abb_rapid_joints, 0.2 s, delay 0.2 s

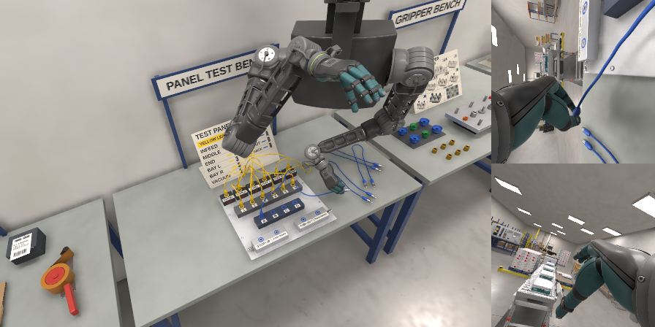R joints 59 12 -35 133 27 -82 47, 439 58 738, 47 60 -65, 63 28 72, 96, tips 15 -12 123, 21 106 124, 4 106 125, -13 107 122. L joints -26 5 -63 90 -69 -107 61, 108 88 76, -15 71 -68, -98 -20 1, 2, tips 16 -35 124, 16 -59 125, 7 -45 63, -10 -43 56. Torso joints 567. Base. Camera 1067 -33 1109, -70 -24 -68, -25 97 -9
T_ROB_R: MoveAbsJ [58.9,11.9,-34.7,133.3,27.4,-81.7,47.1], vmax, fine, tool0;
T_ROB_R: g_MoveTo 96.0;
T_ROB_R: Set_thumb [15.0,-12.0,123.1];
T_ROB_R: Set_index [21.1,105.7,124.2];
T_ROB_R: Set_middle [4.0,106.2,125.3];
T_ROB_R: Set_ring [-12.5,106.7,121.6];
T_ROB_L: MoveAbsJ [-25.7,4.7,-62.7,90.1,-68.8,-106.7,60.8], vmax, fine, tool0;
T_ROB_L: g_MoveTo 2.2;
T_ROB_L: Set_thumb [15.7,-34.8,123.7];
T_ROB_L: Set_index [16.1,-59.2,124.8];
T_ROB_L: Set_middle [6.7,-44.9,63.0];
T_ROB_L: Set_ring [-9.9,-42.7,56.2];
Set_torso [567.2];
Set_base [0.0,0.0,0.0];

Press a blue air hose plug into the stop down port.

T_ROB_L: MoveAbsJ [-25.7,8.4,-64.5,107.3,-65.1,-99.3,56.3], vmax, fine, tool0;
T_ROB_L: g_MoveTo 0.5;
T_ROB_L: Set_thumb [17.5,-56.0,116.2];
T_ROB_L: Set_index [19.4,-38.1,116.3];
T_ROB_L: Set_middle [6.6,-45.0,63.0];
T_ROB_L: Set_ring [-9.9,-42.7,56.1];
Set_base [0.1,0.0,0.0];
